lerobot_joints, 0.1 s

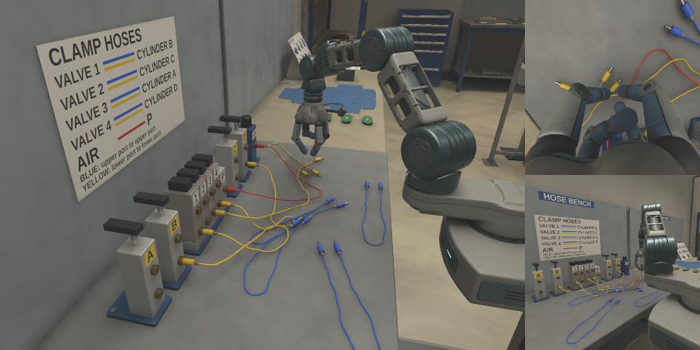R joints 0 49 39 77 -6 67 -77, 539 -327 97, -1 6 -100, 84 54 3, 17, tips 0 -18 157, 25 0 157, 0 18 157, 23 0 99. Torso joints 576. Base. Camera 407 831 606, 22 -86 -46, -97 -24 -1
{"j1.pos": -0.4, "j2.pos": 49.0, "j3.pos": 39.0, "j4.pos": 76.6, "j5.pos": -5.5, "j6.pos": 67.2, "j7.pos": -76.6, "grip.pos": 11, "thumb_x.pos": 0.0, "thumb_y.pos": -18.1, "thumb_z.pos": 157.3, "index_x.pos": 24.7, "index_y.pos": 0.0, "index_z.pos": 157.3, "middle_x.pos": 0.0, "middle_y.pos": 17.8, "middle_z.pos": 157.1, "ring_x.pos": 23.4, "ring_y.pos": 0.0, "ring_z.pos": 98.7, "t1.pos": 576.3, "forward.pos": 0.0, "left.pos": 0.0, "turn_left.pos": 0.0}

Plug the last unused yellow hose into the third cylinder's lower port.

{"j1.pos": 2.9, "j2.pos": 45.3, "j3.pos": 43.8, "j4.pos": 73.9, "j5.pos": -0.2, "j6.pos": 66.7, "j7.pos": -89.0, "grip.pos": 11, "thumb_x.pos": 0.0, "thumb_y.pos": -18.8, "thumb_z.pos": 157.2, "index_x.pos": 24.7, "index_y.pos": 0.0, "index_z.pos": 157.4, "middle_x.pos": 0.0, "middle_y.pos": 17.9, "middle_z.pos": 157.1, "ring_x.pos": 23.4, "ring_y.pos": 0.0, "ring_z.pos": 99.0, "t1.pos": 576.3, "forward.pos": 0.0, "left.pos": 0.0, "turn_left.pos": 0.0}
